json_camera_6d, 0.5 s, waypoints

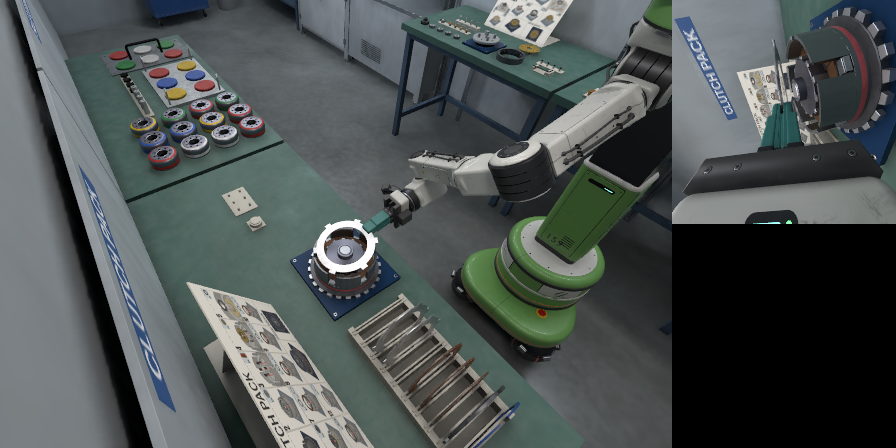R 89 13 951, -81 55 -22, 16 56 81, 2. Base. Camera 1721, 1 -66 -75
{"arm": {"position": [0.089, 0.013, 0.951], "rotation": [-0.569, -0.620, 0.540, 0.164, 0.558, 0.814], "gripper": 0.002}, "base": [0.000, 0.000, 0.000]}

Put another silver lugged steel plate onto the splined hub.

{"arm": {"position": [0.089, 0.020, 0.959], "rotation": [-0.562, -0.628, 0.538, 0.158, 0.558, 0.815], "gripper": 0.000}, "base": [0.000, 0.000, -0.001]}
